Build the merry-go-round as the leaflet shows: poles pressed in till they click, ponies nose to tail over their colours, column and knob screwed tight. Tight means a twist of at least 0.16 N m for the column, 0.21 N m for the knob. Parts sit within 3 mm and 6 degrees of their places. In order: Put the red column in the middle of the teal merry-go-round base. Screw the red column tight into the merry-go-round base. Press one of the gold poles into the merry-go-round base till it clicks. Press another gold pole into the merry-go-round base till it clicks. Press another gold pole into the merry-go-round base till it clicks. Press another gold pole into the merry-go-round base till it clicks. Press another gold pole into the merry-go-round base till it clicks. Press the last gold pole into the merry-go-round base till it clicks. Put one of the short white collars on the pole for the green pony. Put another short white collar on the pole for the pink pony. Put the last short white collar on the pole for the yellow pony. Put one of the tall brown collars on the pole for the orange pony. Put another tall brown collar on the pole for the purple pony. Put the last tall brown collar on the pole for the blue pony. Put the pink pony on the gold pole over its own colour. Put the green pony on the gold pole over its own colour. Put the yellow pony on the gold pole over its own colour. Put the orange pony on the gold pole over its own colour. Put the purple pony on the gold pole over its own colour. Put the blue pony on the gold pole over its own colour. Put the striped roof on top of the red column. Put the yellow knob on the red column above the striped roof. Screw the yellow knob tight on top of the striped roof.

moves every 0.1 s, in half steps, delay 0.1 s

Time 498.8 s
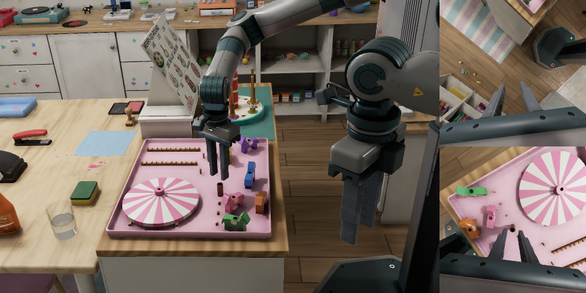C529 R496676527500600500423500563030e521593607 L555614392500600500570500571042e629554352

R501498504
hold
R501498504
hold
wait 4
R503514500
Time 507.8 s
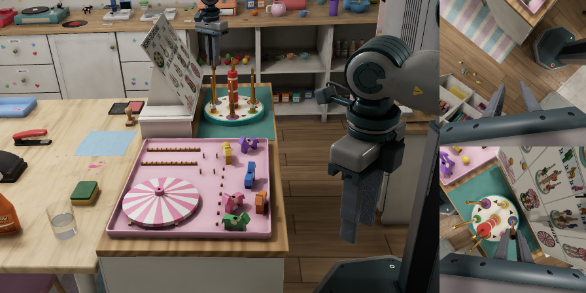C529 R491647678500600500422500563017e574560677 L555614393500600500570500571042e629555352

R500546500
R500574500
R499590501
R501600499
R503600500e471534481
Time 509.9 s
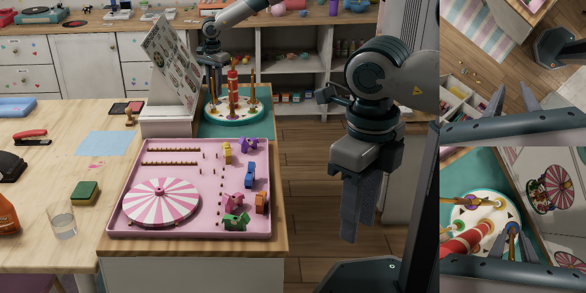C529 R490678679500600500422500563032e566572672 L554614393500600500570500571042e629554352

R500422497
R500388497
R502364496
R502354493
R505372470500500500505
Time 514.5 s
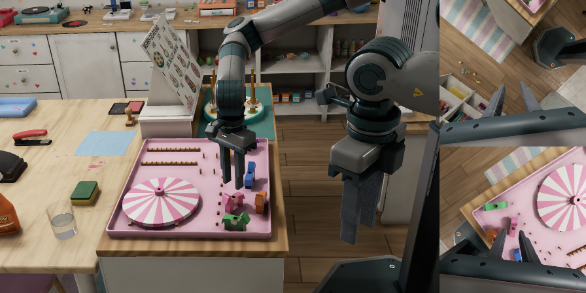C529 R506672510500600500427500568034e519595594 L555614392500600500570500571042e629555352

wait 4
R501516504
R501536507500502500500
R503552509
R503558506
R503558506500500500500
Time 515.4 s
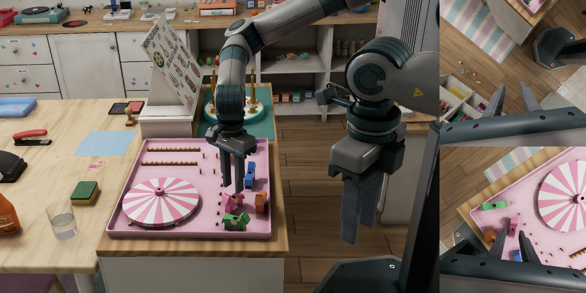C529 R506676511500600500427500568034e520597594 L555614392500600500570500571042e629555352

R504554504
R501536504
R503520503
hold
hold
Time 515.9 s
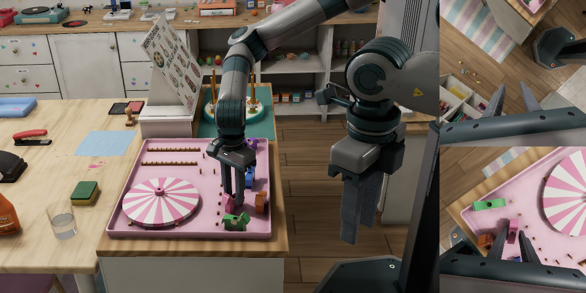C529 R506686511500600500427500568034e522601593 L555614392500600500570500571042e629555352

hold
R501498501500500500466
hold
hold
hold
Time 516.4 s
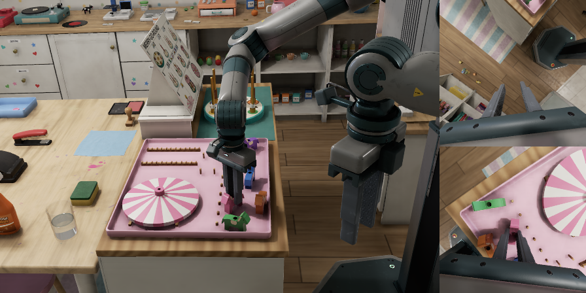C529 R506687511500600500427500568019e522602593 L555614392500600500570500571042e629555352

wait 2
R501470504
R500440506
R498404507e477448516
R500382514500502500500
R497378541500506500500
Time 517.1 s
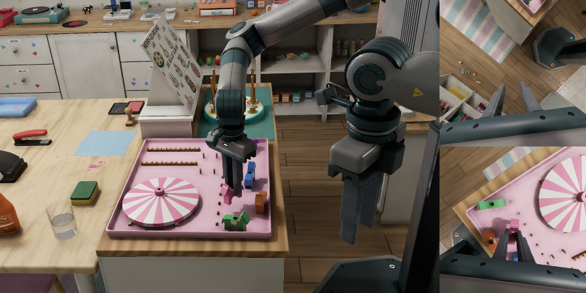C529 R506677512500600500427500568020e520598595 L554614392500600500570500571042e629555352

R499390572501510499500
R504414603500514497500
R506434623500516497500
R508450638500518500500
R507456642500518500500
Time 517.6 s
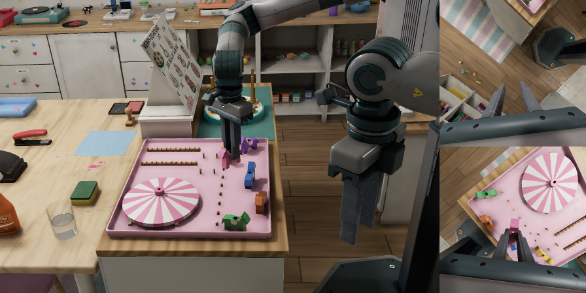C529 R506658529500600500433500574020e519587610 L555614392500600500570500571042e629554352

R507458647501518499500
R507456647501520499500
R510458645501520499500e563454622
R513460642501520499500e569454617
R513460642500518500500e576450613
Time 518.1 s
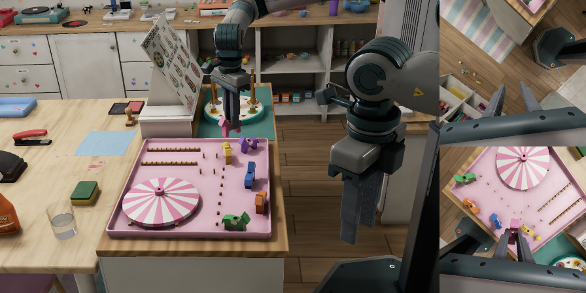C529 R507650558500600500444500583020e530579637 L555614392500600500570500571042e630554352

R511458643500518500500
R508456646500518500500
R507456647501520499500
R507456647501520499500
R508456646501520499500
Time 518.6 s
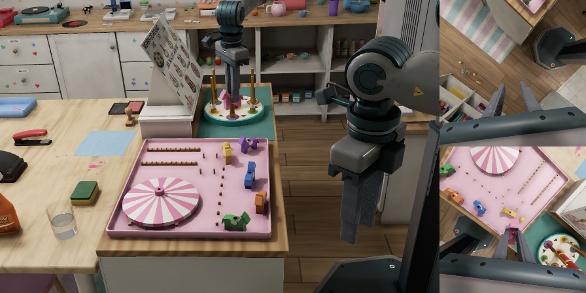C529 R508642584500600500454500589020e548569660 L555614392500600500570500571042e629554352

R508460649500518500500
R509462650500518500500
R509462650500518500500
R510462645501520501500
R508464643503520500500
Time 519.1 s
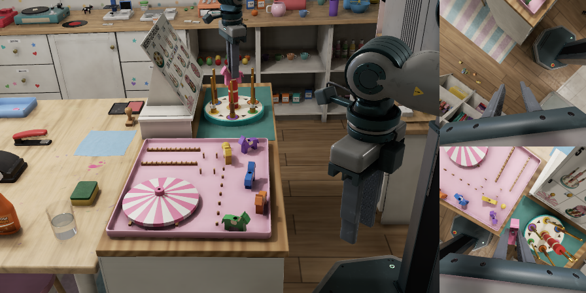C529 R510633617500600499467501594020e569561675 L555614392500600500570500571042e629554352

R508466640503520500500
R508468643501520499500
R510470645500518500500
R511474649500518500500
R512480650501518501500
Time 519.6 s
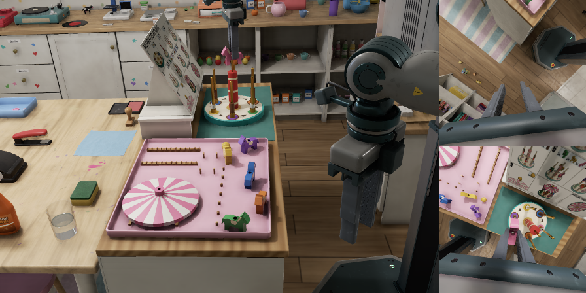C529 R511628643501600500479500598020e586554682 L554614392500600500570500571042e629555352

R512486650501520501500
R511492649503520500500
R508496649503520500500
R507506645503520500500
R503538626501520501500
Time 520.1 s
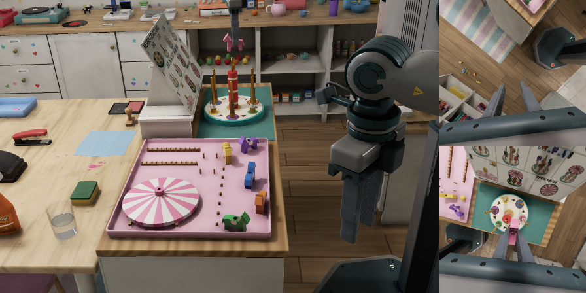C529 R513625676501600499494501600020e596550684 L555614393500600500570500571042e629555352

R501570603501520501500
R501588571503518500500
R501582545503514500500
R504556521
R503530509501504501500
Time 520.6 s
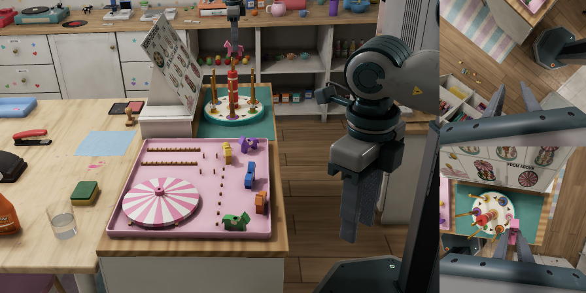C529 R513639694501600500506500600020e595552684 L554614393500600500570500571042e629555352

hold
hold
hold
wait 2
R503496497
R503496494
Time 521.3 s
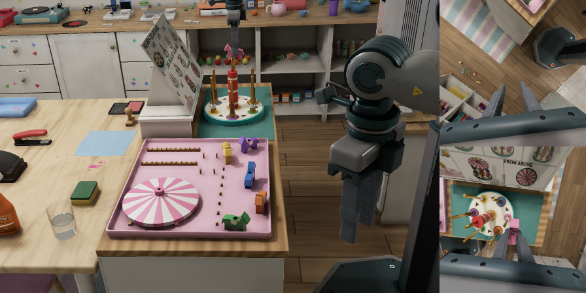C529 R513642694500600500507500600020e594553684 L554614393500600500570500571042e629555352

hold
hold
hold
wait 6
R500508486
R498520474
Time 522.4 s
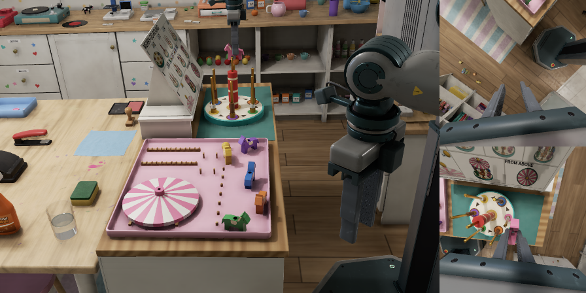C529 R513642694500600500507500600020e594553684 L555614393500600500570500571042e629555352

R495530466
R494530464501498501500
R495526472
R499522482
R502520490499500501500
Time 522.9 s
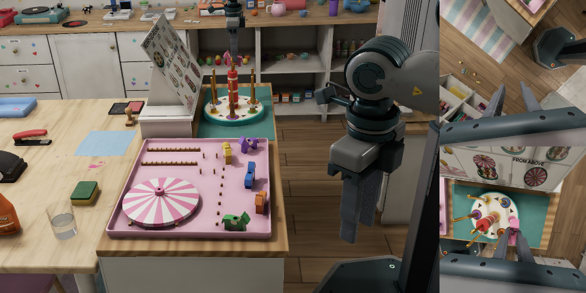C529 R512647688500600501507499600020e593554684 L554614393500600500570500571042e629555352

R504518496
R504512499
hold
hold
hold
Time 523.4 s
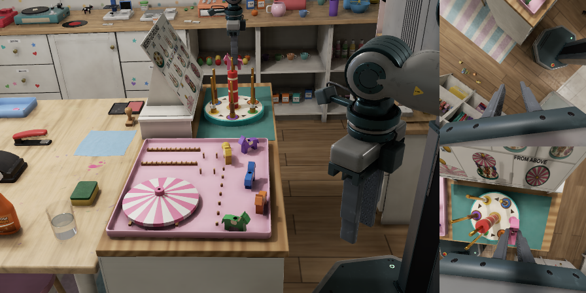C529 R512650687499600500507500600020e593554683 L555614392500600500570500571042e629555352

hold
hold
hold
R503488497
R503480497
hold
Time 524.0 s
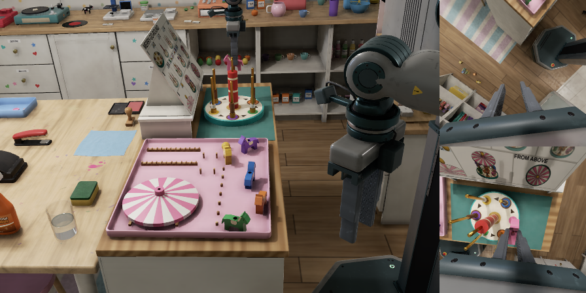C529 R512650687500600500507500600020e592555683 L554614393500600500570500571042e629555352

R504486499
hold
hold
R501502501
R501506501
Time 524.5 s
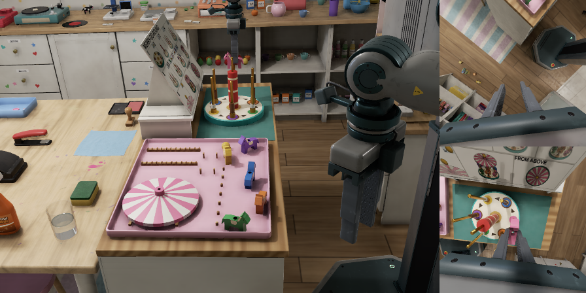C529 R512648687500600500507500600020e593554684 L555614393500600500570500571042e629555352

R501510499
R501510499
hold
R501504499
hold
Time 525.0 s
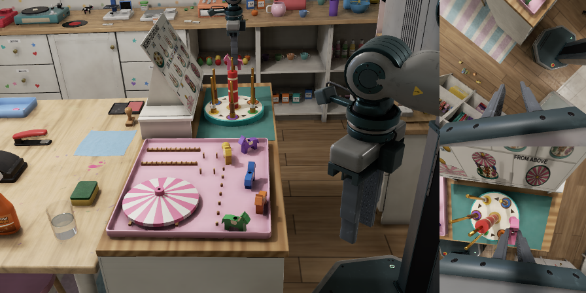C529 R512650687499600500507500600020e592555683 L555614393500600500570500571042e629555352

hold
hold
R503518500
R501540501
R503566503
R501582501
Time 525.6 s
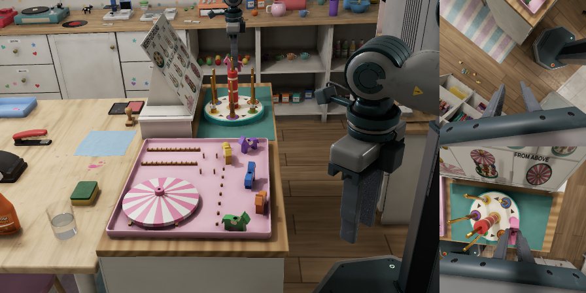C529 R512653687500600500507500600020e591556683 L555614393500600500570500571042e629555352

R500590500
R499590499
R499576499
R500560497
R500544497
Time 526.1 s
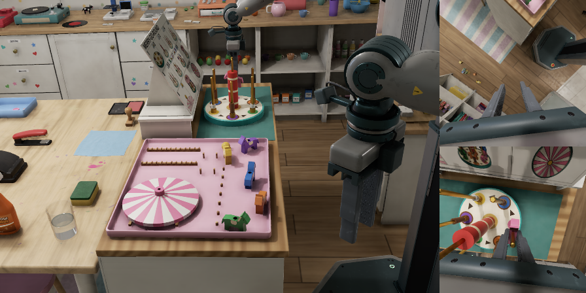C529 R511670688500600500507500600020e586562681 L554614393500600500570500571042e629555352

R500534497
R499522499
hold
hold
R500498497
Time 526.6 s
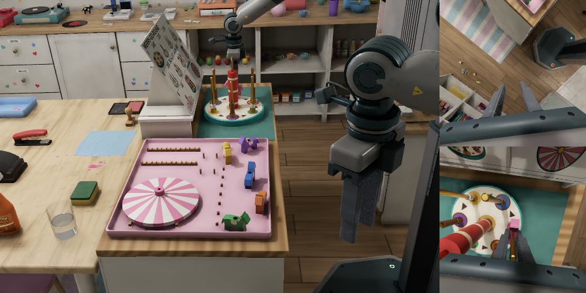C529 R511677688500600500507500600020e583565680 L555614393500600500570500571042e629555352

hold
hold
R500498497500500500516
hold
hold
hold
